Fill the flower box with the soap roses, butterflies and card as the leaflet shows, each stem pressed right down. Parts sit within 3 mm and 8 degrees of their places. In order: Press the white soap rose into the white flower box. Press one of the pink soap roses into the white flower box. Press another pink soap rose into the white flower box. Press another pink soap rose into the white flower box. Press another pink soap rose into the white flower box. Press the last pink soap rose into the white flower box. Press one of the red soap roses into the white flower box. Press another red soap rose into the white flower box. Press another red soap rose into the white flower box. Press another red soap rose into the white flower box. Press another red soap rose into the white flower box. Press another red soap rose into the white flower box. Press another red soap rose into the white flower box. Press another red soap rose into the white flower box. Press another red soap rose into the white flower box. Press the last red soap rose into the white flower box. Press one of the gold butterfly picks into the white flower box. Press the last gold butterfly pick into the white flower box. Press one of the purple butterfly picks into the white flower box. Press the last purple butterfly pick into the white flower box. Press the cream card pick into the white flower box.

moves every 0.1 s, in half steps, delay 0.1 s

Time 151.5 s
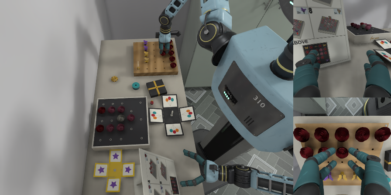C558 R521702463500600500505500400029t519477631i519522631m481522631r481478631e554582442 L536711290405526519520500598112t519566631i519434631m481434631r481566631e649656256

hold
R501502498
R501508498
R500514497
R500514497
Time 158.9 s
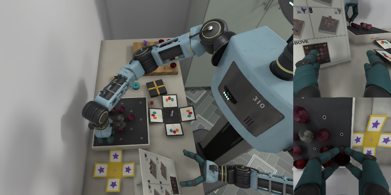C558 R452696321500600500504500400010t519487630i519513630m481511630r481489630e495643385 L536711289405526519520500598112t519566631i519434631m481434631r481566631e649656256

hold
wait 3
R503498502
hold
hold
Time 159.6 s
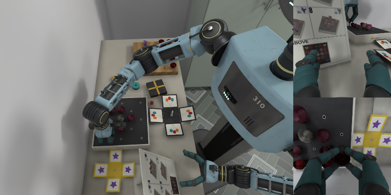C558 R452696322500600500504500400010t519487630i519513630m481511630r481489630e495643385 L536711289405526519520500598112t519566631i519434631m481434631r481566631e649656256

hold
R503500502
R504504501
R506508502
R506508502
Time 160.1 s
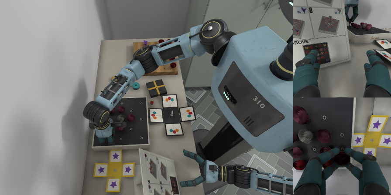C558 R452697322500600500504500400010t519487630i519513630m481511630r481489630e495644385 L536711289405526519520500598112t519566631i519434631m481434631r481566631e649656256

R504508501
R503508500
R503508500
R504508501t500506497i500489495m500495498r500507497
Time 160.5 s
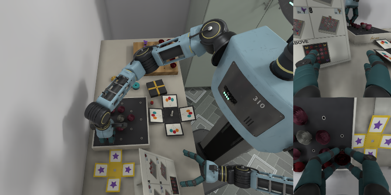C558 R453699322500600500504500400010t519487630i519513630m481511630r481489630e496644385 L536711289405526519520500598112t519566631i519434631m481434631r481566631e649656256

R503508502
R503510502
R503512502
R503512502
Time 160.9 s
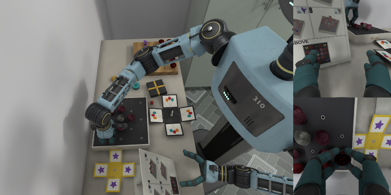C558 R453700322499600500504500400010t519487629i519513630m481511630r481489629e496645385 L536711289405526519520500598112t519566631i519434631m481434631r481566631e649656256

R503512502
R504514501
R504514501
R504514501
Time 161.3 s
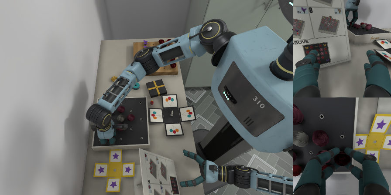C558 R453702322499600500504500400010t519487629i519513630m481511629r481489629e496645385 L536711289405526519520500598112t519566631i519434631m481434631r481566631e649656256

R503514502
R503512502
R504512501
R502498501500500500500
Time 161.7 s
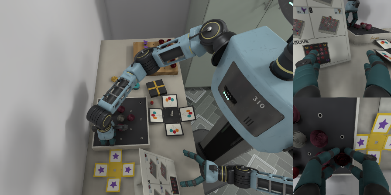C558 R452704322499600500504500400009t519487629i519513629m481511630r481489629e497646385 L536711289405526519520500598112t519566631i519434631m481434631r481566631e649656256

R504494501
hold
hold
hold
hold
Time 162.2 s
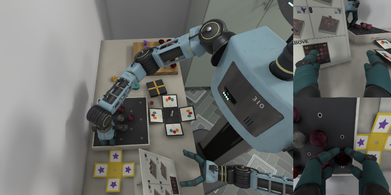C558 R452704322499600500504500400009t519487629i519513629m481511630r481489629e497646385 L536711289405526519520500598112t519566631i519434631m481434631r481566631e649656256

hold
R503498500
R503500500
R503504500
R503506500
R503508500
R503508500
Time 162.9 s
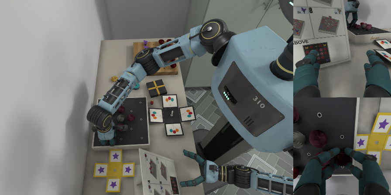C558 R452705322499600500504500400009t519487629i519513629m481511630r481489629e497646385 L536711289405526519520500598112t519566631i519434631m481434631r481566631e649656256

R503510500
R503510500
hold
Rt499504499i500491497m500492497r500508497
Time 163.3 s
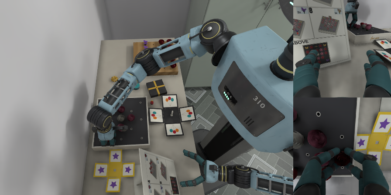C558 R452706322499600500504500400008t519488629i519513629m481511629r481489629e497646384 L536711289405526519520500598112t519566631i519434631m481434631r481566631e649656256

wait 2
R504502501
R504496501t500501500i500496499m500497499r500504499
Rt500495501i500504501m500505501r500496501
Rt500492502i500509502m500511502r500490502
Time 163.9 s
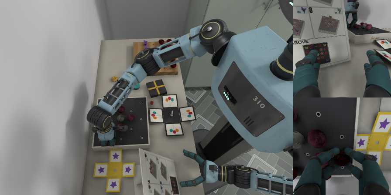C558 R452705322499600500504500400010t519487630i519513629m481511629r481488630e497646384 L536711289405526519520500598112t519566631i519434631m481434631r481566631e649656256

Rt499491502i500509502m500511502r500489502
Ri500508501m500510501r500490501
Rt500498500i500503500m500505500r500496500
R503496500i500501500m500501500r500499500
